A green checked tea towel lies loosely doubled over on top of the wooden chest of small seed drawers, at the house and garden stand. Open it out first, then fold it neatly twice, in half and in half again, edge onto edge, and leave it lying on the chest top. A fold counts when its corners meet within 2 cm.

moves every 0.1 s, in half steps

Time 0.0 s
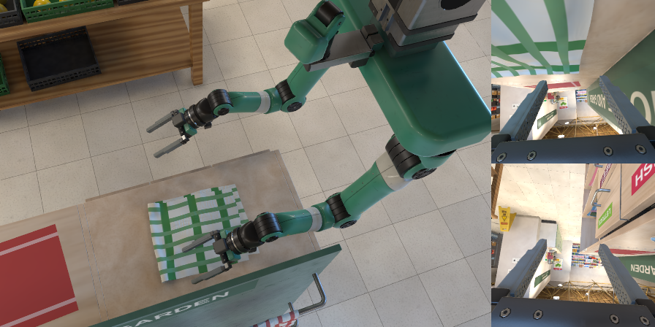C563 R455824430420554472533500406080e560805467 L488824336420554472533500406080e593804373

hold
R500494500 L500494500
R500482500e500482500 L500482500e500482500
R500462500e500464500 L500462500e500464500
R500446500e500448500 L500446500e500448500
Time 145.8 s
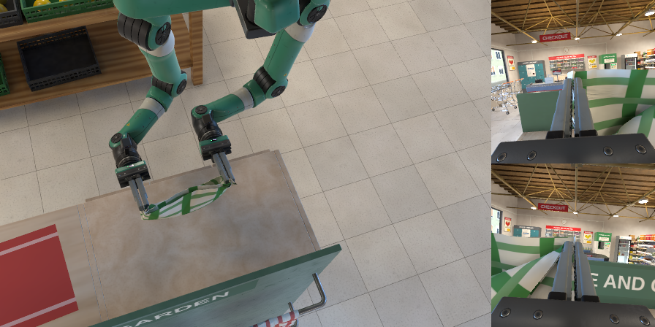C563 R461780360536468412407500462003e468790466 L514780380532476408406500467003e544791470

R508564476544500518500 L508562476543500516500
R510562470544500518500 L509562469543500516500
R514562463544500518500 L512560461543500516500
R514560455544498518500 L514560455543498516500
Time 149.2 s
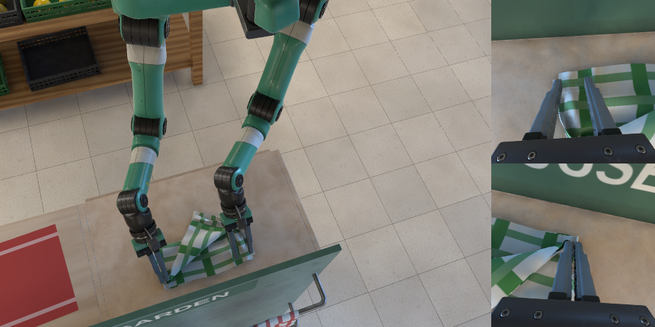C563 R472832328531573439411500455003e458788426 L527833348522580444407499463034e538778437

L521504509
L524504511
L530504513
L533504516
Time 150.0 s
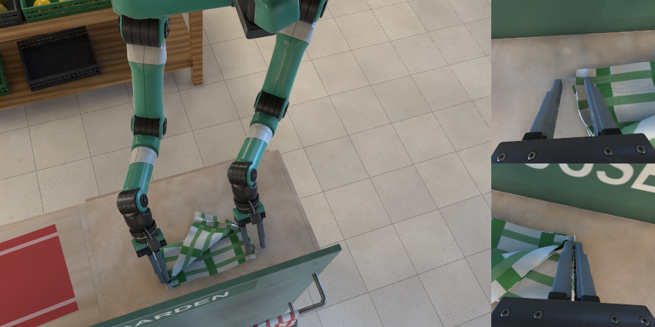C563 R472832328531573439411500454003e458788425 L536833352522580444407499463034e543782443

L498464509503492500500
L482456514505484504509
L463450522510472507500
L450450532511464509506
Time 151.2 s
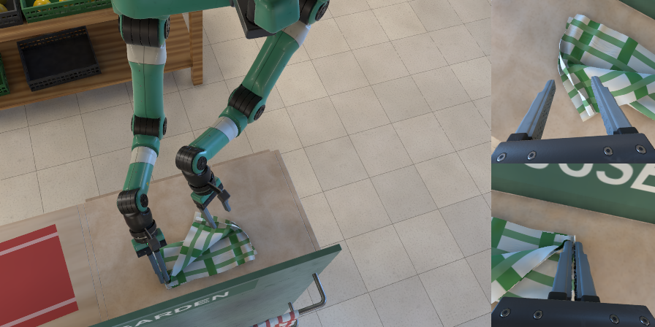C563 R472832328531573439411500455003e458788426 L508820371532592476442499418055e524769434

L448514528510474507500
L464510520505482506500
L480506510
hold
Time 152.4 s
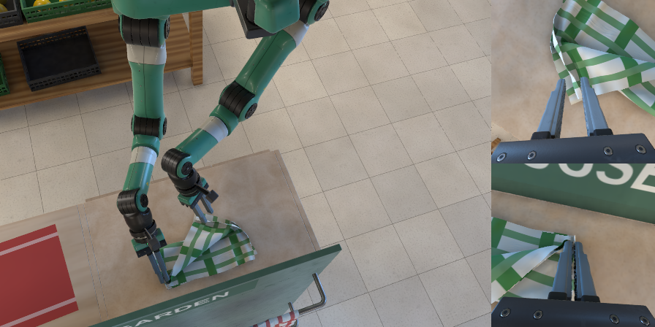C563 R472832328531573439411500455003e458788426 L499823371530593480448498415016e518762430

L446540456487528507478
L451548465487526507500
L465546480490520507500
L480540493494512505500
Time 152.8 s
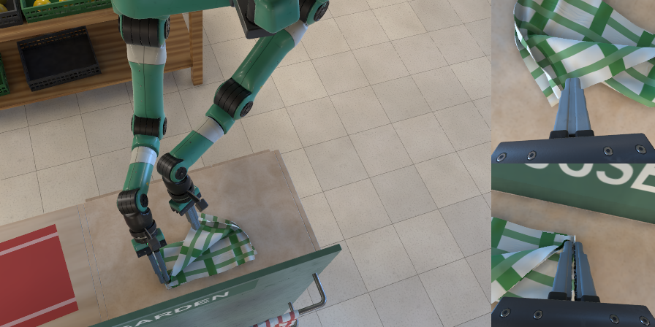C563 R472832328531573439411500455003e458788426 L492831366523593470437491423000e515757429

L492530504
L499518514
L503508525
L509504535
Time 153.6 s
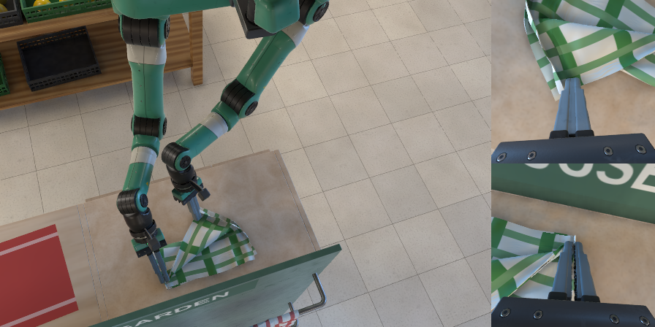C563 R472832328531573439411500454003e458788425 L493833375521592468436489424000e519769438

L512502547
L512502547
L508496542
L507486533
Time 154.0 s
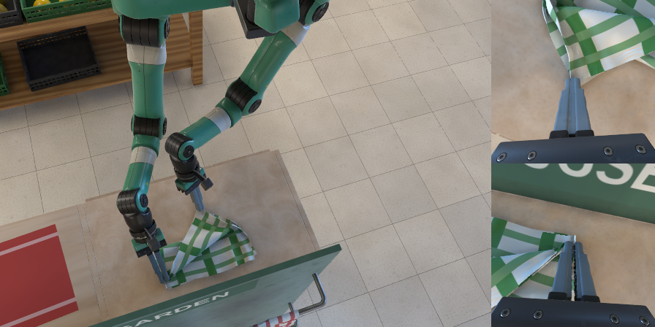C563 R472832328531573439411500455003e458788425 L495833383521592469436489424000e523775444

L509476515501498498528
L516472495502496497500
L527468478504492495540
L535464464506488495540
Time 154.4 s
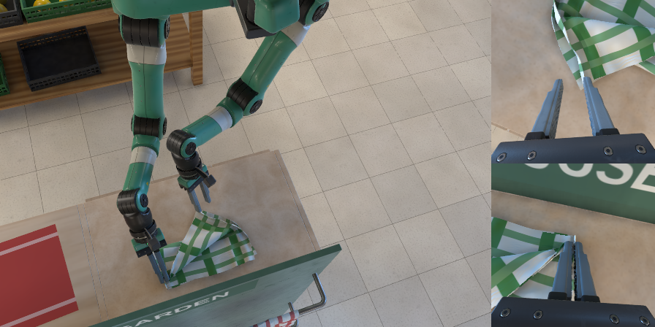C563 R472832328531573439411500455003e458788426 L498828382524593470438491422038e523776444

L536464462506486495500
L529472469
L520482480502494497500
L510490490
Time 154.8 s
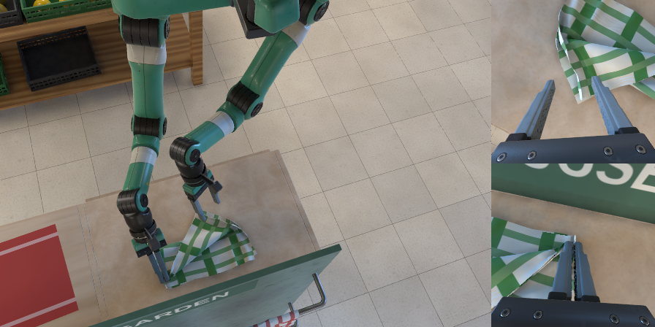C563 R472832328531573439411500455003e458788426 L502824377527593474442495419057e523772439

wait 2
L500500500
hold
L500500500500500500496
L498500496498506499500
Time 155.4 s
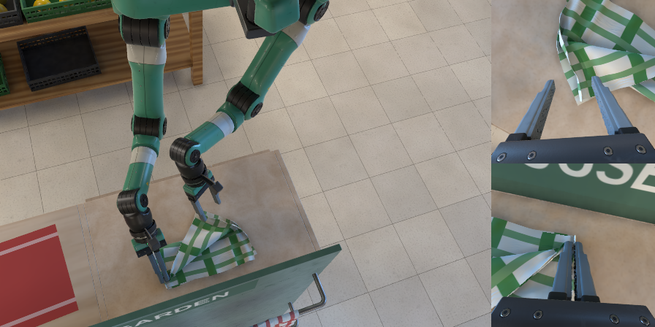C563 R472832328531573439411500455003e458788426 L502824377528593474442495419053e523772438

L495500491497516498491
L491502485494528495500
L488504483492538494492
L486506482490544493500
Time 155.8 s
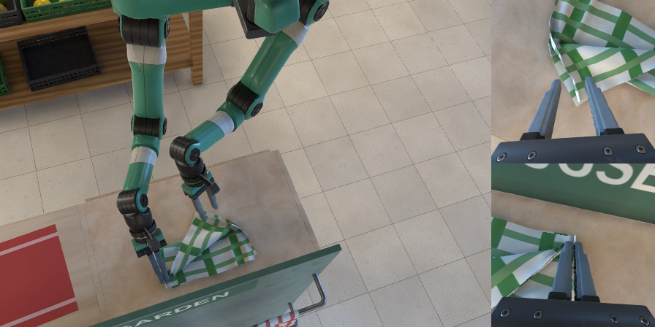C563 R472832328531573439411500455003e458788426 L501824375526591469432494427036e523773439

L486506479489546491492
L486506482489546491500
L488508483489546491492
L490508487490546493500
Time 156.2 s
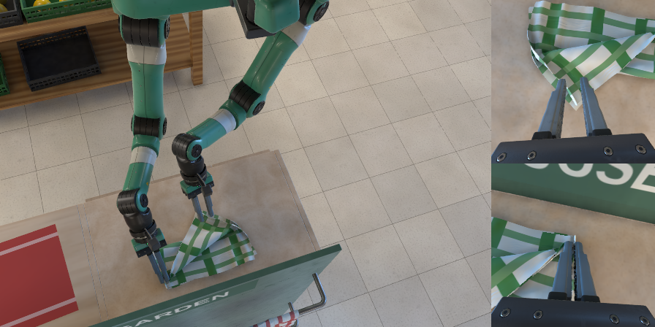C563 R472832328531573439411500455003e458788425 L499825371520588457415494448020e525776443

L490510487490546493500
L490512490490546493500
L490516490489546491500
L492518491489546491500
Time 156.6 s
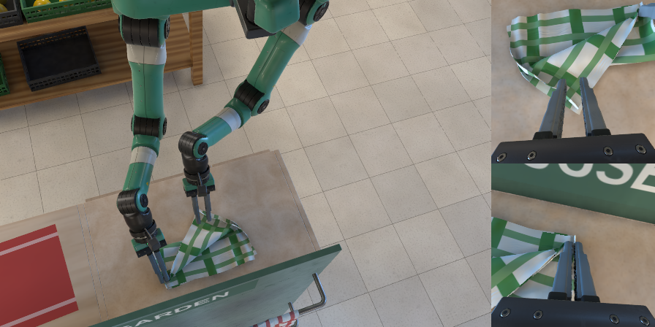C563 R472832328531573439411500455003e458788425 L497827370511585448404496473020e529780447

L493520492490546493500
L494520495492542494500
L497518498494534495500
L497520500495522496500
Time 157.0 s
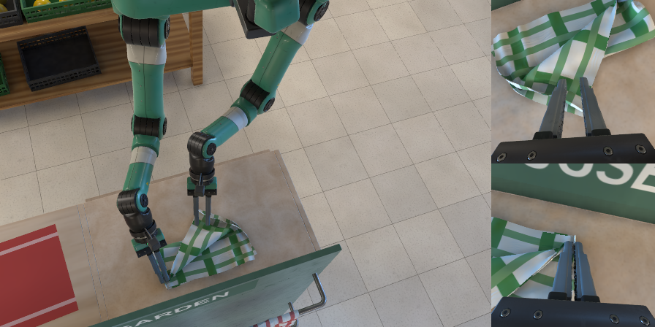C563 R472832328531573439411500455003e458788425 L496830369501582442400500497020e533783451

L500524507
L502520514
L504512521
L505504526499500502497
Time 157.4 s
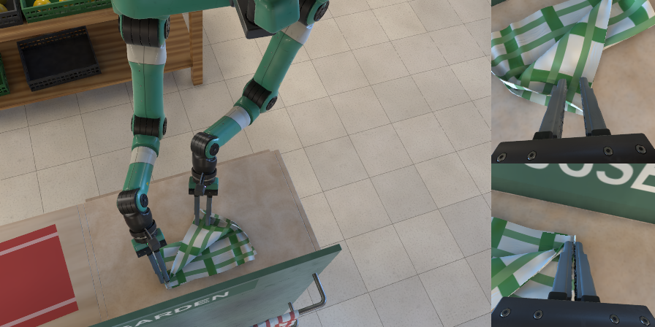C563 R472832328531573439411500455003e458788426 L496833370499581441400500502020e535785453

L507504533
L508504536
L508504536
L505504526
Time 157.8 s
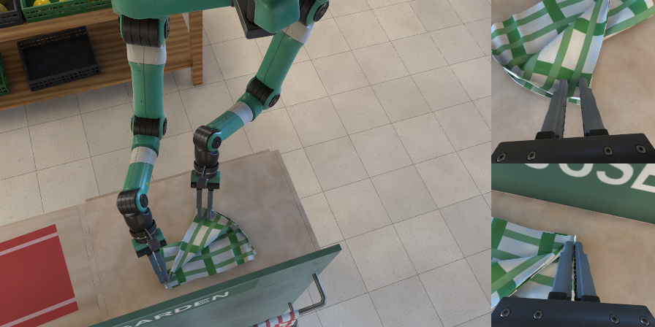C563 R472832328531573439411500454003e458788425 L497833375498580440400500502017e538787457

L504504518
L503506510
L502506507
L502506507
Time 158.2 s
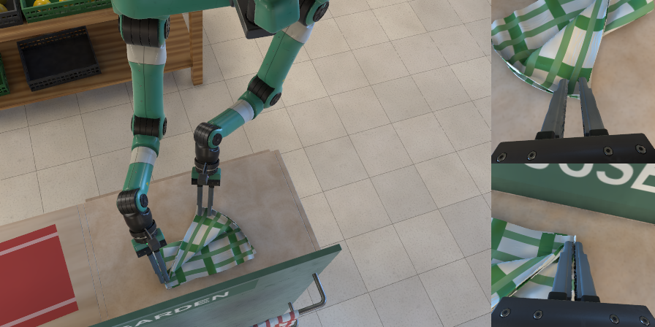C563 R472831328531573439411500454003e458788426 L497833377498580440400499502017e539788459

hold
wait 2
L502506507
hold
hold
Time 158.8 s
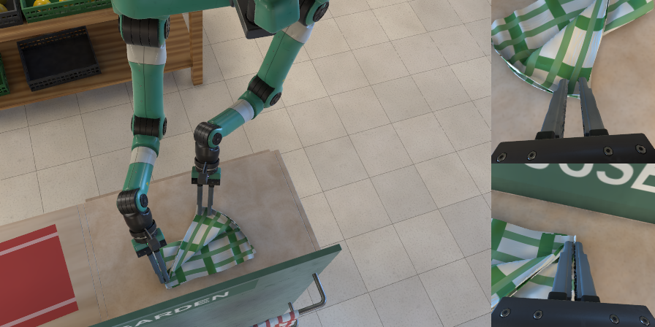C563 R472832328531573439411500454003e458788426 L497833378498580440400499502017e539788459

L504506508
L504504511
L505504516
L505502519
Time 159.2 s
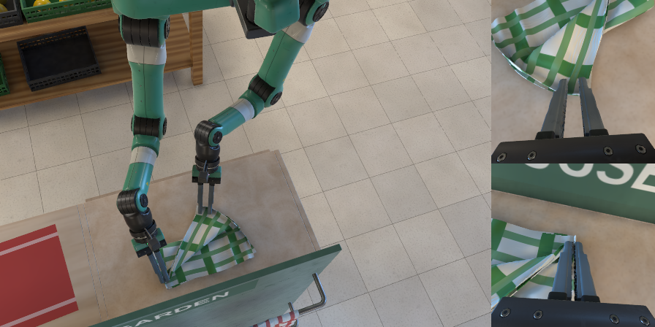C563 R472832328531573439411500454003e458788426 L498833379498580440400500502017e539788460

L506498522
L504488518
L504474511501498498540
L512462497503492500540
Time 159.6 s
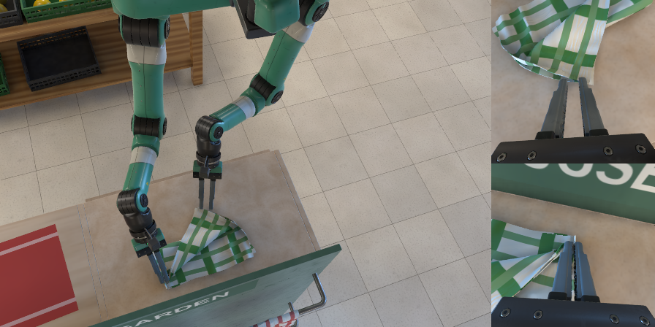C563 R472832328531573439411500455003e458788425 L499831382499581441400500502017e540789462

L521456486503486500540
L527460481503482500536
L523466483503484500500
L516478489
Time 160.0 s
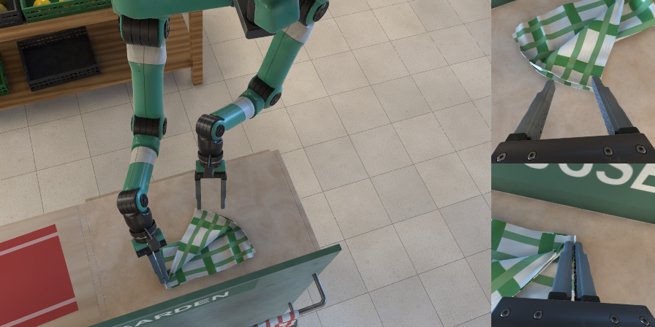C563 R472832328531573439411500455003e458788426 L503824379504582442400500493060e539788459

hold
L502496497
hold
hold
hold
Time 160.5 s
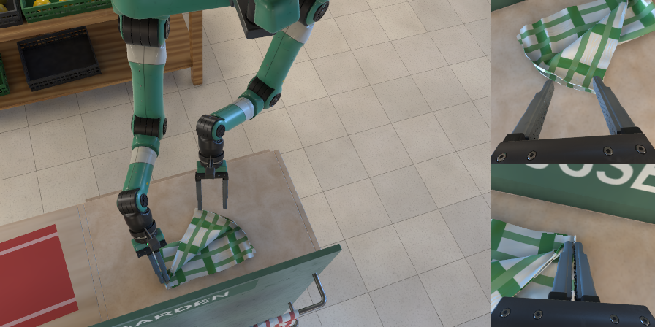C563 R472832328531573439411500455003e458788426 L503823378505582443400500492060e538787458

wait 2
L495502496500496500495
L492504491502492501481
L483508482504484501500
L478514476507478500469
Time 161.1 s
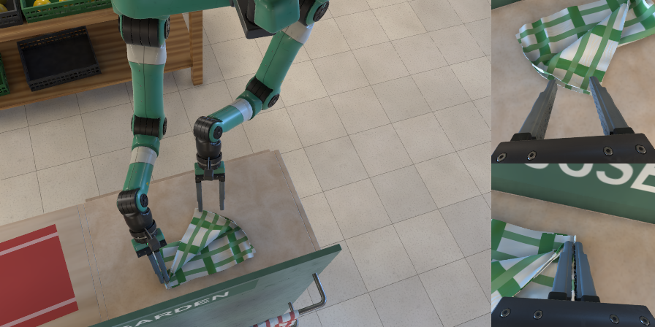C563 R472832328531573439411500455003e458788426 L502824377507582444401500488043e536786456

L471524472509470502500
L468530476510466503500
L472532484510466503500
L479530491508472503500
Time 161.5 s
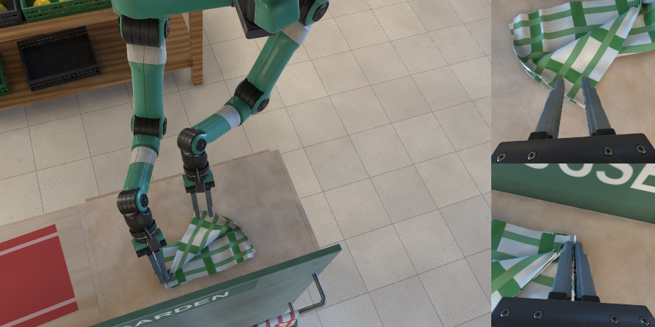C563 R472832328531573439411500455003e458788426 L497829373516585450405500470026e528780448

L488528499
L494524501502492501500
L499520502
L498514499
